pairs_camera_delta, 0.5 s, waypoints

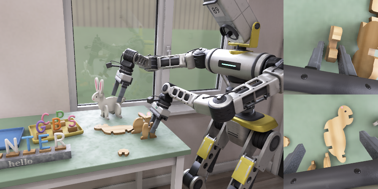R -125 9 1101, -35 93 14, -33 -26 91, 110. L 46 166 1078, -42 90 12, -33 -27 91, 28. Base. Camera 1267, 2 -96 -28

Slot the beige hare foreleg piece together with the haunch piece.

R: position x=+4 y=+30 z=+10 rotation rx=+1.1 ry=+0.6 rz=-2.0 grip=+1 | L: position x=+13 y=-28 z=-7 rotation rx=-0.2 ry=+0.3 rz=+1.1
